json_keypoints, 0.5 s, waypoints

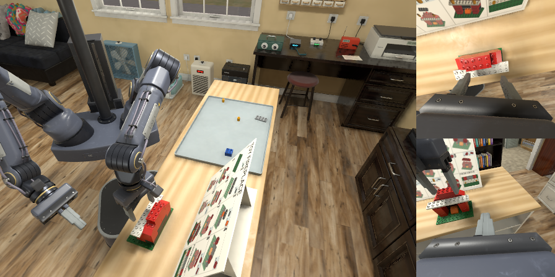R 578 -46 127, 61 59 -53, 69 -72 0, 0. L 572 129 127, 0 0 -100, 62 -78 0, 69. Base. Camera 1012 210 765, -72 22 -66, 29 96 0
{"right": {"points": [504.5, -116.9, 190.8, 570.9, -39.0, 127.3, 584.8, -53.4, 127.3]}, "left": {"points": [572.0, 128.9, 247.5, 599.6, 94.7, 127.3, 544.4, 164.3, 127.7]}, "base": [0.0, 0.0, 0.000]}

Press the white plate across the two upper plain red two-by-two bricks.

{"right": {"points": [504.5, -116.5, 190.8, 570.3, -38.1, 127.3, 585.2, -53.6, 127.3]}, "left": {"points": [562.0, 136.2, 229.5, 597.4, 110.3, 109.3, 526.1, 163.3, 109.7]}}
